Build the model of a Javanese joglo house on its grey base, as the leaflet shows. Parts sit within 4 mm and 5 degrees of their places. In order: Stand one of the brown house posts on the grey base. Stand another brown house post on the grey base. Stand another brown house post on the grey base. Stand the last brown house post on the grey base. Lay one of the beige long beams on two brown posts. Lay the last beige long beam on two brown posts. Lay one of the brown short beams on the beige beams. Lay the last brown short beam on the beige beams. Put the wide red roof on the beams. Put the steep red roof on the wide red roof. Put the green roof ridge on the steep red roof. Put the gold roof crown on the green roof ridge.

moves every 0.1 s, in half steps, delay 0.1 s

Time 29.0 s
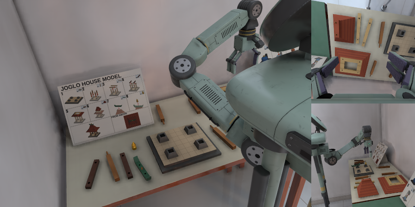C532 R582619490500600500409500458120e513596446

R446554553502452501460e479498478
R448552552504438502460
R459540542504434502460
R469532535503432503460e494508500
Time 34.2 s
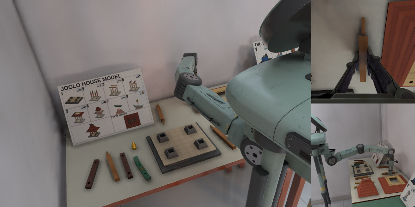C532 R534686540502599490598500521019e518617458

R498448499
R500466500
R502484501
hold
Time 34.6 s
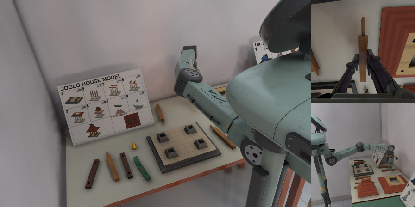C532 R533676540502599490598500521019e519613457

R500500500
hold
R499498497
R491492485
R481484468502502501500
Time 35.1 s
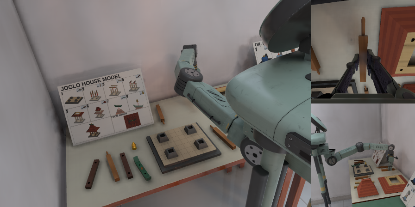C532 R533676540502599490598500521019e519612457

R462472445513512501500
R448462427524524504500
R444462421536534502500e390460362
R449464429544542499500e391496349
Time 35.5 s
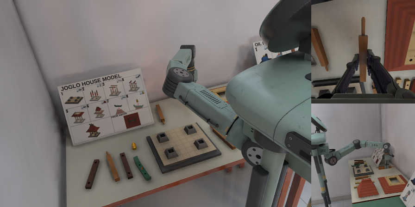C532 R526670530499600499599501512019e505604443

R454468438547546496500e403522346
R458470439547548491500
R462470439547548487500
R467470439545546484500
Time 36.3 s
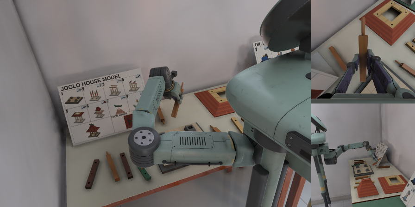C532 R509657502533577555585500448019e477628381

R459482436536548465500
R464486435533548462500
R464490435529548460500
R461492432526548459500
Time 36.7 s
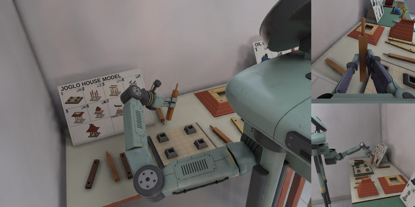C532 R500652488568549555563500422019e480654372

R452496426521544459500e509534532
R445498419516540461500e504518528
R450504426510528471500e502512516
R464512440504516484500
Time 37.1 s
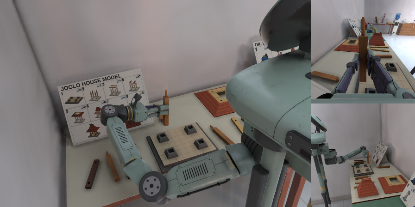C532 R490651472592518536537500407019e482663377

R478516463
R490518487
R496514498500502500500
hold
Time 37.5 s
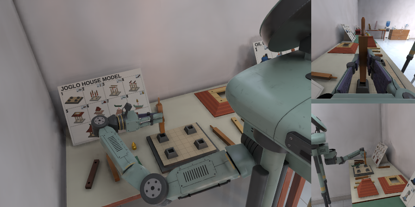C532 R485653463595511530530500405019e483665376

hold
hold
hold
R499506502
R499510502
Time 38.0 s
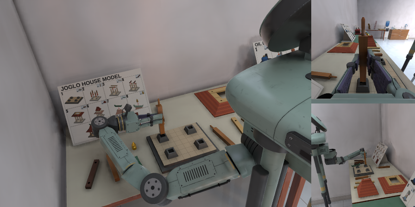C532 R485654463595511530530500405019e483665377

R500512500
R501510498
hold
hold
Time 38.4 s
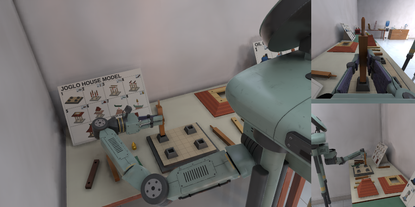C532 R485657463595510530530500405019e483666377

R500500500
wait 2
R500502500
R500504500
R500508500
R502514501
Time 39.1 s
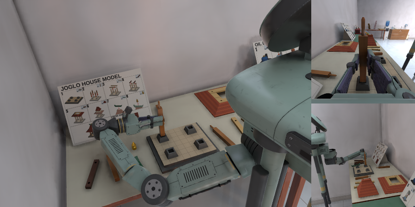C532 R485657463595511530530500405019e483667377

R502522501
R502528501
R502524501
R502516501
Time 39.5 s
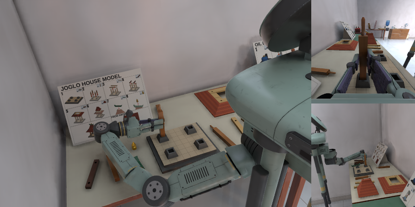C532 R485662463595511530530500405019e484669377

R500508500
hold
hold
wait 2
R502504501500500500521
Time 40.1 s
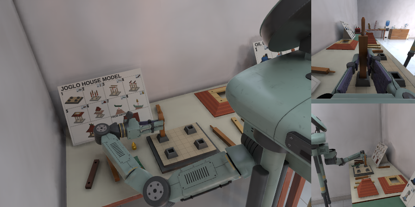C532 R485663463595510530530500405019e485670377

hold
hold
hold
R500498500
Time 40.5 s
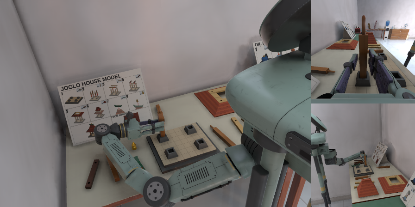C532 R485664463595510530530500405035e485670377

hold
hold
hold
R488496497
R473488491
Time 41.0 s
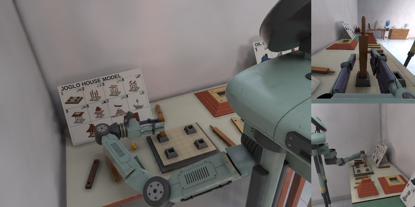C532 R485664463595510530530500405040e485670377

R452466485
R440438482e475440518
R450406486e472424515
R474386494499500502506e477422508
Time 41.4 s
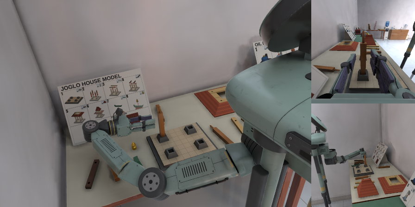C532 R474654460595510530530500405040e482662380

R495374507e483426510
R506376522e486432518
R518406555e491448542
R531440588501500498500e498464564
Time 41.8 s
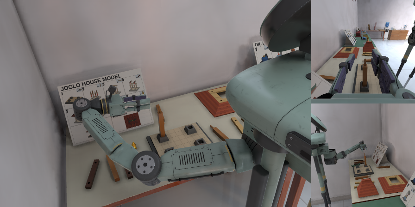C532 R473628463595512530530500405046e478646383

R550482605e504490564
R565522605500500500500e507514552
R575548591498506506500e509520547
R578560578497514514500e510508554
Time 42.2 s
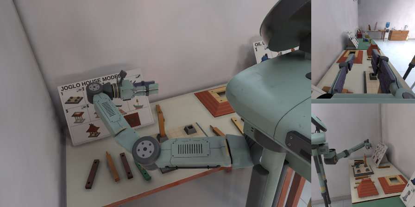C532 R484626484595512528528500404046e478642395

R568556556495526528500
R551548538494538541500
R537538526497540544500
R530530521499538540500e527404567
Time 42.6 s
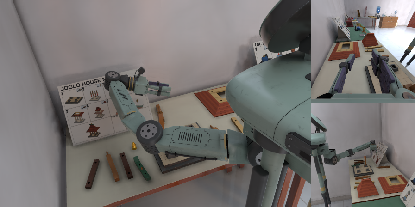C532 R498637495594534506506500400046e481638411

R527528518502538544500e531370556
R525526517507540546500e543376554
R527530520511544548500e545412553
R526530521513544547500e538444544
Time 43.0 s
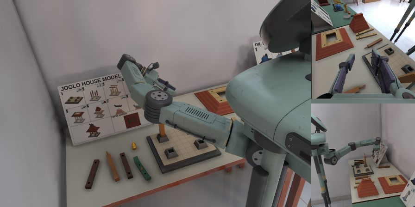C532 R504644499577562482477501403046e488616425

R525532523518546546500
R520534525520544545500
R514536529526544543500
R509538530529544540500
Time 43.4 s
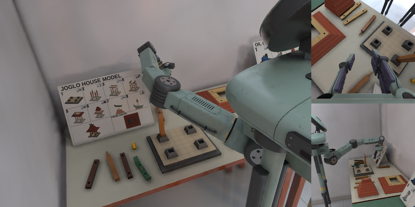C532 R508651504543585472445500416046e496606432

R499538528532544537500
R487536527535544531500
R473536524538544529500
R465534518541546527500e464504444
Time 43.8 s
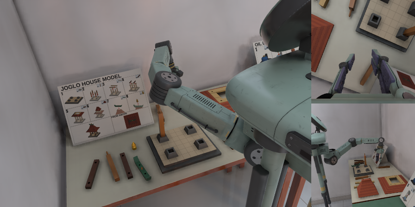C532 R507659510512598485421500439046e496601430

R459530511544546525500e453516429
R452528511546544519500
R445528508541540515500
R437530507535534510500
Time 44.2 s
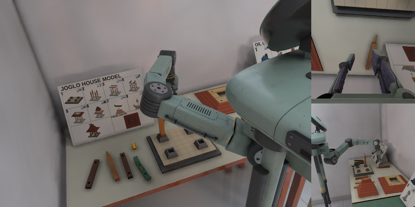C532 R498666513495599516405500469046e488603416

R442526504524522505500
R462518504
R480510502503502499500
hold
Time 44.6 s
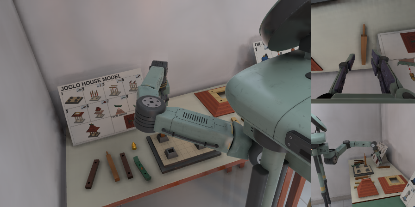C532 R488670514494595530402500483046e482610406

hold
hold
hold
hold
Re504486500
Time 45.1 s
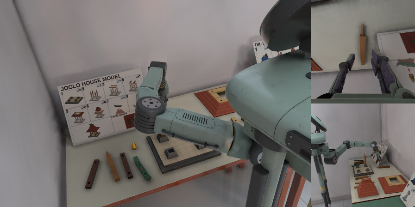C532 R487671514495595530402500483046e482611405

Re511464500
Re516448502
Re520442504
Re522450505
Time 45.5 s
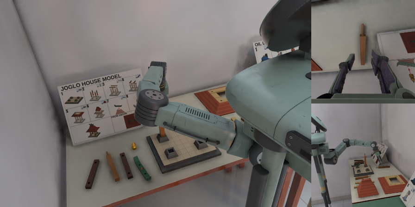C532 R487671514495595530402500483046e484604406

hold
hold
hold
hold
R500514504e494514504
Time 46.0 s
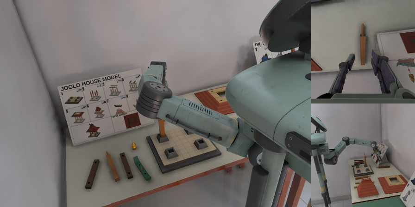C532 R487671514495595530402500483046e487598406

R503530510e487538510
R499552517e481564514
R496562520502498501500e484566519
R497556518e491546516
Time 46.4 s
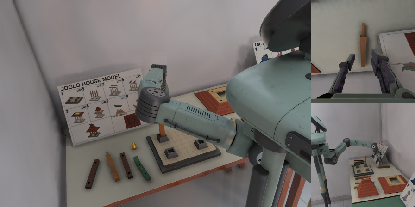C532 R487677516495595530402500483046e484605408

R499540513
R500524506
R500514504500500500460
R501508503500500500460
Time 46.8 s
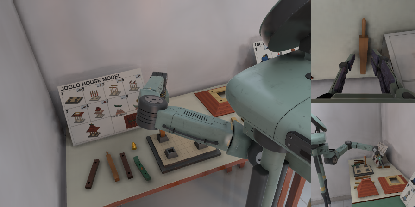C532 R487686519494595531402500482046e483612411

R501504503500500500460
R499500502500500500461
hold
hold
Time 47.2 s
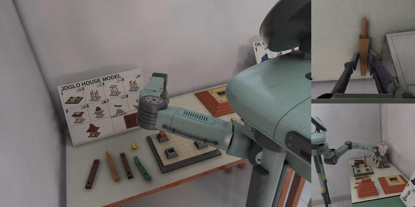C532 R487687519494595530402500482023e483613412

hold
hold
R500498500
R500492500
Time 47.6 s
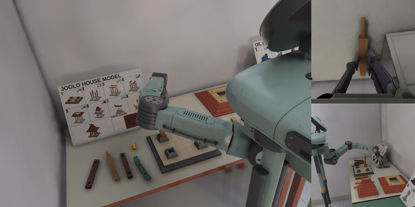C532 R487687519494595530402500482019e483613412

R498480499
R497460501
R498444504
R500448500
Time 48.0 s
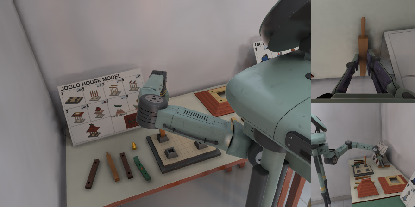C532 R486683520494595531402500482019e484611412

R501466498
R499484497
hold
hold
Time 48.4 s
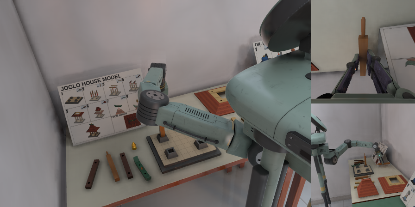C532 R486674519494595530402500482019e484607411

hold
R502482501
R504460502
R504422502494492500500e512480513
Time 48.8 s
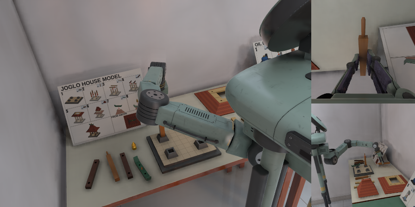C532 R487672520494595531402500482019e485607411

R505394498486484498500e516486530
R509382482474474494500e523484544
R518390462466464488500e528480548
R527412440461456484500e528472537
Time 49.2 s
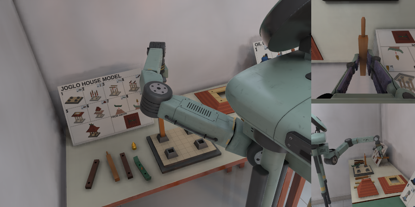C532 R488650517494598517405500468019e488603416

R532438422460454481500
R535464409460452477500
R538484401462452471500e494482472
R542494398463452468500e484490455
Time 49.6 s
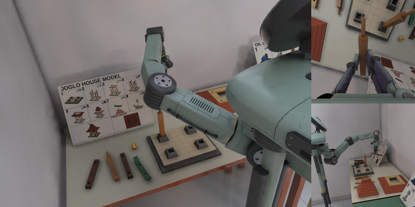C532 R495638500508599490422500438019e491598419

R543496401469452466500e478504443
R541500400470452462500e471516428
R538500403473452461500
R538498403476452458500
